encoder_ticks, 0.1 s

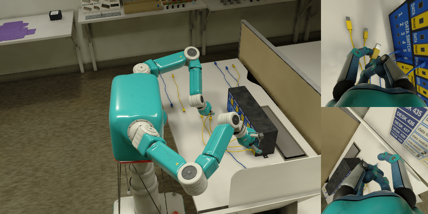R joints 64 78 -38 118 -112 82 53, 531 -336 1023, 64 0 -77, -77 0 -64, 0, tips 0 17 97, 19 0 123, 0 -16 71, -18 0 123. L joints 93 44 -104 123 56 -94 -33, 437 222 811, 46 43 -78, 57 53 63, 0, tips 0 -18 96, 13 0 121, 0 16 68, -11 0 121. Torso joints 359. Base. Camera 94 -1360 2014, 2 82 -58, 99 -8 -7
2780,2936,1618,3387,773,2981,2655,0,0,17,97,19,0,123,0,-16,71,-18,0,123,3105,2546,869,3442,2691,982,1671,0,0,-18,96,13,0,121,0,16,68,-11,0,121,359,0,0,2048

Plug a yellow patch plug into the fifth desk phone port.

2782,2937,1619,3387,775,2982,2654,0,0,24,85,18,0,123,0,-17,77,-18,0,123,3140,2488,893,3402,2678,1027,1565,0,0,-23,85,-1,0,114,0,16,76,1,0,114,358,0,0,2048
